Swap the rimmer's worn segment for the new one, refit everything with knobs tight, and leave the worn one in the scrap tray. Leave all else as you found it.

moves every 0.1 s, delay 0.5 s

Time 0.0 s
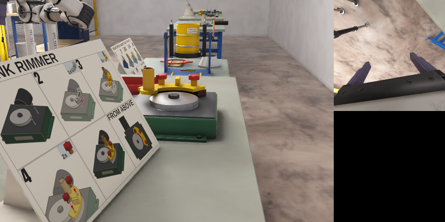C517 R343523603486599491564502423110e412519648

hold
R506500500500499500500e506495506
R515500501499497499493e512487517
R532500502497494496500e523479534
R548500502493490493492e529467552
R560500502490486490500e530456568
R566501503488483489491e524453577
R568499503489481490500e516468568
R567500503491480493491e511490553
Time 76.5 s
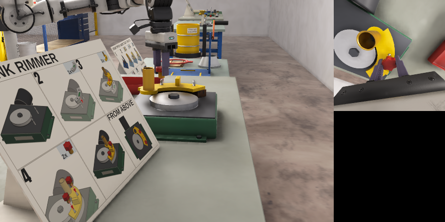C517 R496558535501600500443501582031e454502615

R485499521498524490500e484498535
R483508526499532486500e478503545
R483513527501537485500e476504543
R483517526504541487500e476507539
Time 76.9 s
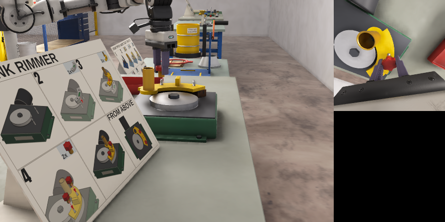C517 R496555536501600500447501585031e453501616

R482520527508544490500e476507536
R480523528511546495500e479508529
R479524527512547500500e481505524
R479525525512545506500
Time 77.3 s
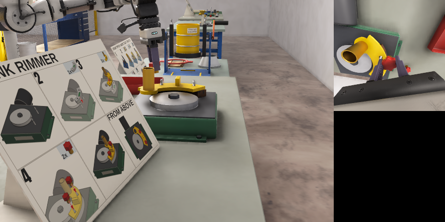C517 R490557545518598495487508599031e445501632

R480525524511542510500
R480528523508539513500
R481530521506535514500e495513508
R487528515503525510500e497511505
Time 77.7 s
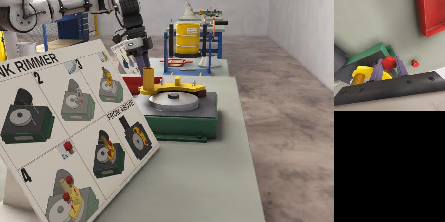C517 R482566556522597494549494587032e437504644

R494524508502515504500
R498515502501507501500
hold
R500500500
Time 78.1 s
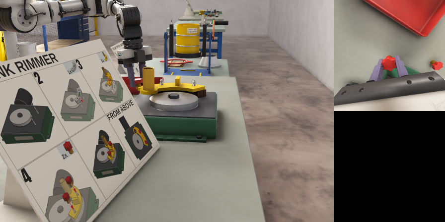C517 R474578566504600498588497547031e433509648

hold
R500500500
R500505500
R500510500
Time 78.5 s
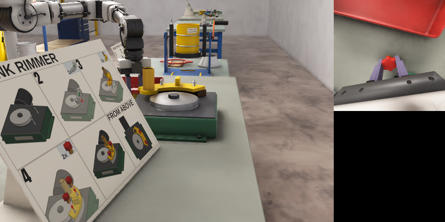C517 R472584568500600500594500534031e434512648

R500509500
hold
hold
R500501500500500500516
hold
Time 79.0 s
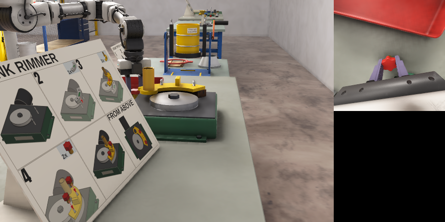C517 R472586568500600500594500534031e434513648

hold
hold
R500501500
hold
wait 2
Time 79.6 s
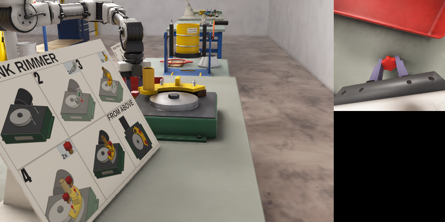C517 R472587568500600500594500535032e434513648

R500491500
R501481499499502499500
R505470497499507497500
R509466493500514494503e500480498
R516468487500523488500e502480495
R521473483501529484500e503486495
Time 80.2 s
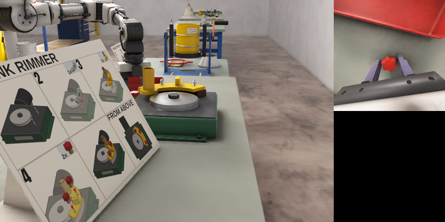C517 R472587568500600500594500535047e434513648

R524478481502533482500e504490494
R525480480504536483500e505489493
R525480479506540486500e508490488
R526480477509543489503e511489485
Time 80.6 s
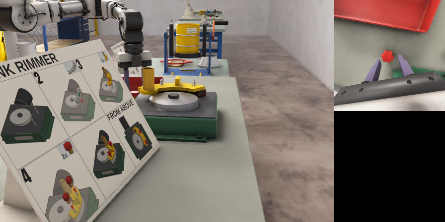C517 R475575566506600499598495521047e433506648

R526481476512545492500e514489481
R527482476514546494500e516488477
R526483476515546497500e518489472
R527482476516545499503e520490467
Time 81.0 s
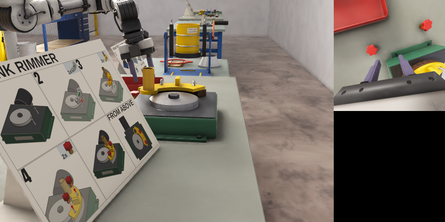C517 R484566558527596494592472474050e436502645

R528482474517543499500e520489463
R529482474516540499500
R524485478512531498500
R518489484508520498500
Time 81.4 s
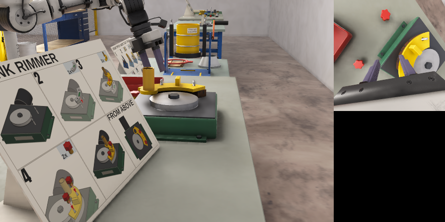C517 R495558548532594491554474420053e442497635

R510494492504510498500
R504497497
hold
hold
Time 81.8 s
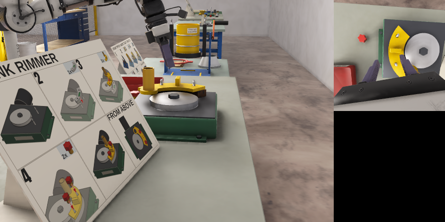C517 R506551538528596495500495400056e450494620

R500508500
R500516499500500500496
R500525499e502510501
R500530499e503512500
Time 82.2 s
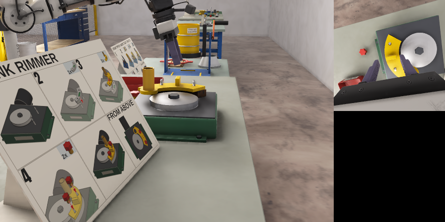C517 R510549535529596496487500401056e451494617

R500529500e502512502
R500524500e502511501
R500515500500501500500e501507501
R500509499e501504500
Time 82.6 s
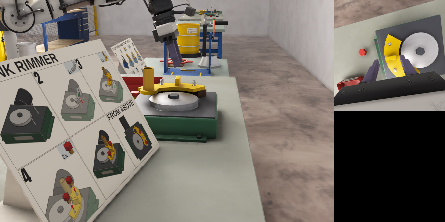C517 R510553534529596496487500401056e452496617

R500504499
hold
hold
R500500501500500500460
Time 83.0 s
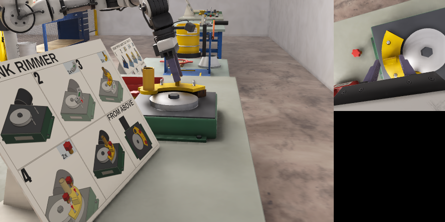C517 R510564534529596496487500401052e452500617

R500500501500500500460
R500500500500500500460
R500500499500500500460
R500500501500500500462
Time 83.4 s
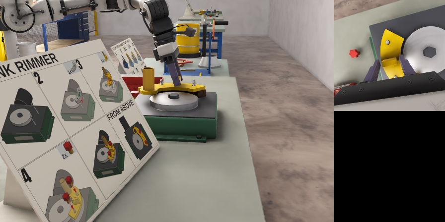C517 R510565534529596496486500401052e453501617

hold
hold
hold
R500492501
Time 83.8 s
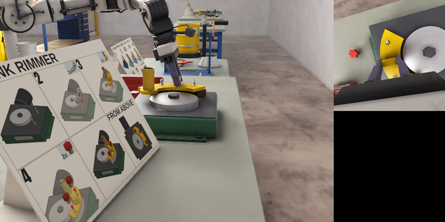C517 R510565534529596496486500401037e453501617

R500483501
R500474501
R501471502
R505474513499499500500e493487509
R510478527498498499500e489490519
R515486545498497498500e483496532
R519493555498497496500e480501537
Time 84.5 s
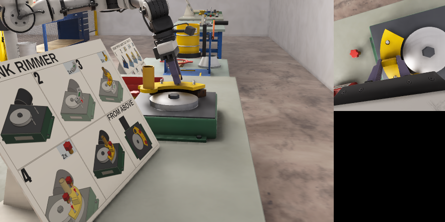C517 R510561534529596496486500401037e452499617

R521501561498496495500e479506538
R521505561499496496500e480509534
R520509561501495497500e482508528
R520513561502495498500e484508523
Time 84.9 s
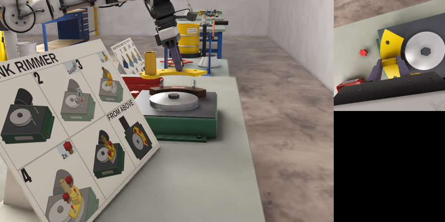C517 R513552542530595495488499401037e448495624

R519516561502494500500e488511518
R519519560501495502500e491513514
R517524557501495504500e494514510
R516529553501496505500e498518506
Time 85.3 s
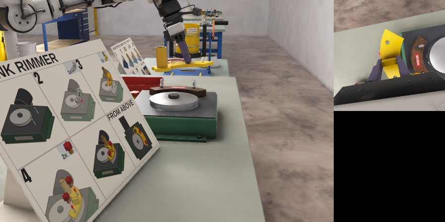C517 R521553566536593496493498400037e440498638

R513536545500496504500e500521504
R510541535499497504500e501524502
R506536520499498502500e501521501
R502526507e503516499
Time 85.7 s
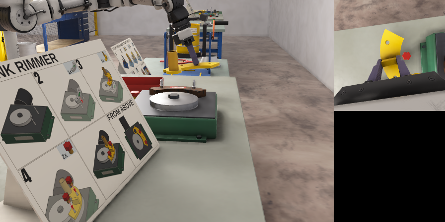C517 R530561591536593501500501400037e436503645

R500513500e500507500
R499504499e500502500
Re500498500
hold
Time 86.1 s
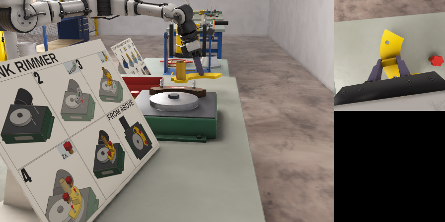C517 R535576608530595502505501400037e436513646

R499499500
R500503500
R500507500499500501500
R500509500
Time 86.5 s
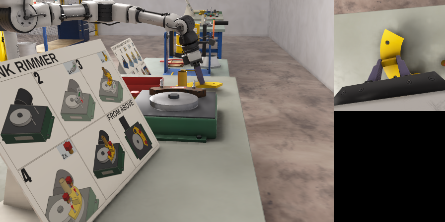C517 R535582608530595502505501400037e437514645

R499509500
R499505500
hold
hold
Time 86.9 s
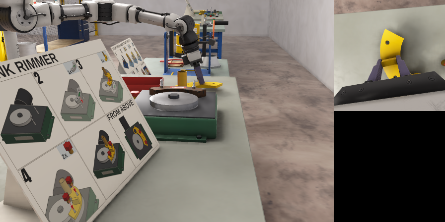C517 R535583608530595502505501400037e437515645

R500499500
hold
hold
hold
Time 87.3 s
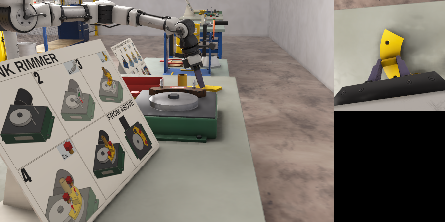C517 R535586608529596501505500400037e437517645

R500500500500500500516
hold
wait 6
R500493500
R500484499
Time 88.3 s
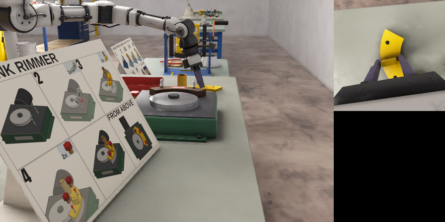C517 R535586608529596501505500400053e437517645

R499474495
R496470488501501499500
R491471473501502497500e500480499
R487474459500502496500e500481498
R484479448500503495500e503485495
R483482445499504496500e504487493
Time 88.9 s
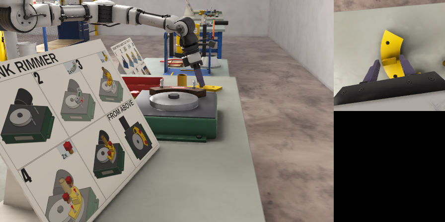C517 R535581608530596501505500400053e437514645

R482485443498505497500e508489489
R481486443498505499500e510491486
R480486442498506500500e513491482
R480488442498506501500
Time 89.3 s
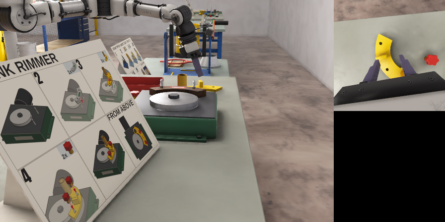C517 R531570596534594501503500400053e437507645

R480489443499505502500
R481489444500504502500e518492471
R482490446501503501500e517490469
R483491451502503500500e515490469
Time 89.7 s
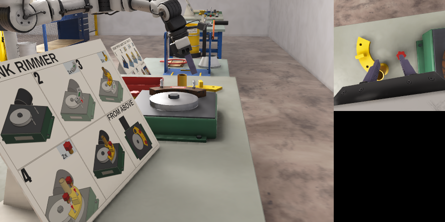C517 R523564573537593498496499400053e440503639

R487494462e512494474
R492495475e507495483
R496498488
hold
